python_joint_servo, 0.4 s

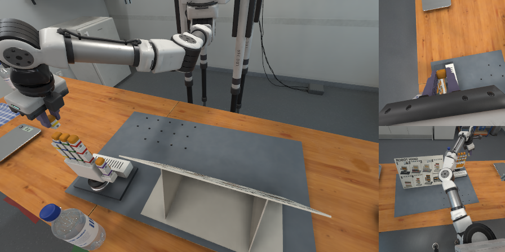R joints -17 93 67 53 -98 -92 43, 900 -195 304, 4 -44 -90, -99 -13 2, 21. Torso joints 612. Base. Camera 1057 318 591, -63 -34 -70, -41 91 -8
arm.servo_j([-0.291, 1.628, 1.174, 0.931, -1.718, -1.606, 0.758])
arm.gripper.move(0.021)
torso.move(0.612)
base.move(0.000, 0.000, 0.000)

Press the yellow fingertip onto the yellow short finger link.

arm.servo_j([-0.236, 1.640, 1.174, 0.765, -1.686, -1.604, 0.869])
arm.gripper.move(0.000)
